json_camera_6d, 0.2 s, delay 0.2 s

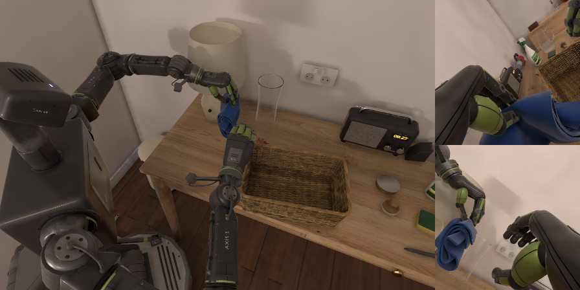R 65 -15 817, 25 -24 94, 14 -95 -28, 50, tips 15 14 124, 21 79 125, 4 80 125, -12 80 121, -27 82 109. L 51 -157 943, 54 66 53, -81 24 53, 6, tips 16 -31 125, 22 -53 126, 3 -52 128, -12 -48 122, -28 -49 109. Camera 863, -3 -68 -73
{"right": {"position": [0.065, -0.015, 0.817], "rotation": [-0.960, -0.197, 0.201, 0.137, -0.951, -0.278], "gripper": 0.050, "thumb": [0.015, 0.014, 0.124], "index": [0.021, 0.079, 0.125], "middle": [0.004, 0.080, 0.125], "ring": [-0.012, 0.080, 0.121], "little": [-0.027, 0.082, 0.109]}, "left": {"position": [0.051, -0.157, 0.943], "rotation": [-0.219, 0.713, -0.666, -0.813, 0.244, 0.529], "gripper": 0.006, "thumb": [0.016, -0.031, 0.125], "index": [0.022, -0.053, 0.126], "middle": [0.003, -0.052, 0.128], "ring": [-0.012, -0.048, 0.122], "little": [-0.028, -0.049, 0.109]}}

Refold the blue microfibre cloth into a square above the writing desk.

{"right": {"position": [0.038, -0.024, 0.827], "rotation": [-0.975, -0.146, 0.166, 0.088, -0.945, -0.316], "gripper": 0.050, "thumb": [0.015, 0.014, 0.124], "index": [0.021, 0.079, 0.125], "middle": [0.004, 0.080, 0.125], "ring": [-0.012, 0.080, 0.121], "little": [-0.027, 0.082, 0.109]}, "left": {"position": [0.046, -0.162, 0.951], "rotation": [-0.218, 0.714, -0.665, -0.813, 0.244, 0.528], "gripper": 0.000, "thumb": [0.021, -0.075, 0.102], "index": [0.017, -0.025, 0.112], "middle": [0.006, -0.034, 0.117], "ring": [-0.012, -0.047, 0.121], "little": [-0.028, -0.050, 0.109]}}
